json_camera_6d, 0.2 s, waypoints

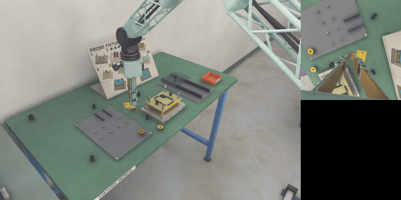R -93 -1 1119, 0 82 57, -29 -55 78, 22. Base. Camera 710, 1 -82 -57
{"arm": {"position": [-0.093, -0.001, 1.119], "rotation": [-0.958, 0.160, -0.237, -0.286, -0.551, 0.784], "gripper": 0.022}, "base": [0.000, 0.000, 0.000]}

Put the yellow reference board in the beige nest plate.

{"arm": {"position": [-0.093, 0.002, 1.122], "rotation": [-0.958, 0.159, -0.238, -0.286, -0.552, 0.784], "gripper": 0.022}, "base": [0.000, 0.000, 0.000]}
